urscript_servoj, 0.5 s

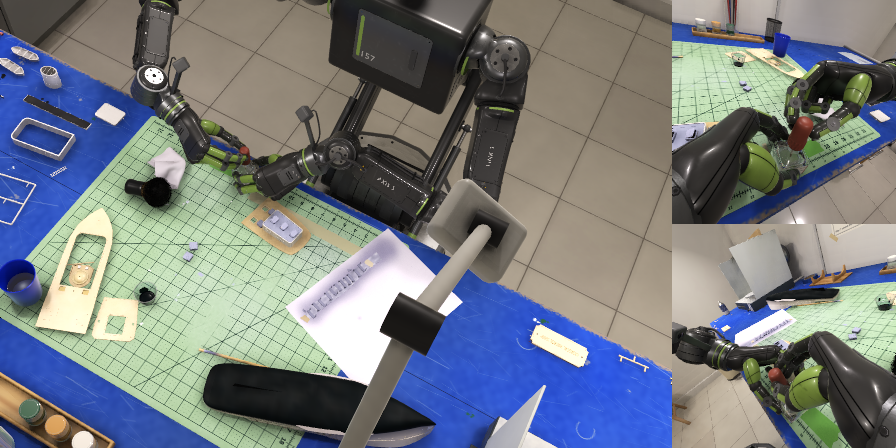R joints 51 71 -59 104 145 -51 -10, 404 -177 843, -42 78 -47, 85 51 8, 13, tips 18 36 124, 25 65 126, 7 62 125, -10 43 56, -22 42 50. L joints 58 19 -77 114 27 -54 104, 401 -160 785, -13 -75 -65, -98 18 0, 35, tips 15 -22 124, 24 -71 125, 7 -73 125, -10 -43 56, -22 -42 51. Torso joints 245. Camera 1150 333 2110, -48 -18 -86, -48 88 8
servoj([0.8820, 1.2448, -1.0246, 1.8184, 2.5329, -0.8823, -0.1766]) # right
rq_move(221) # right
set_thumb([0.018, 0.036, 0.124]) # right
set_index([0.025, 0.065, 0.126]) # right
set_middle([0.007, 0.062, 0.125]) # right
set_ring([-0.010, 0.043, 0.056]) # right
set_little([-0.022, 0.042, 0.050]) # right
servoj([1.0043, 0.3264, -1.3456, 1.9943, 0.4683, -0.9495, 1.8161]) # left
rq_move(161) # left
set_thumb([0.015, -0.022, 0.124]) # left
set_index([0.024, -0.071, 0.125]) # left
set_middle([0.007, -0.073, 0.125]) # left
set_ring([-0.010, -0.043, 0.056]) # left
set_little([-0.022, -0.042, 0.051]) # left
set_torso([0.245])

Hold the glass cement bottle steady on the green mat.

servoj([0.8525, 1.2826, -1.0237, 1.8704, 2.5347, -0.8019, -0.1693]) # right
rq_move(255) # right
set_thumb([0.015, 0.052, 0.118]) # right
set_index([0.022, 0.052, 0.122]) # right
set_middle([0.006, 0.054, 0.122]) # right
set_ring([-0.011, 0.044, 0.056]) # right
set_little([-0.021, 0.041, 0.051]) # right
servoj([1.0041, 0.3255, -1.3456, 1.9949, 0.4661, -0.9510, 1.8171]) # left
rq_move(201) # left
set_thumb([0.017, -0.046, 0.118]) # left
set_index([0.023, -0.059, 0.122]) # left
set_middle([0.006, -0.059, 0.121]) # left
set_little([-0.021, -0.042, 0.051]) # left
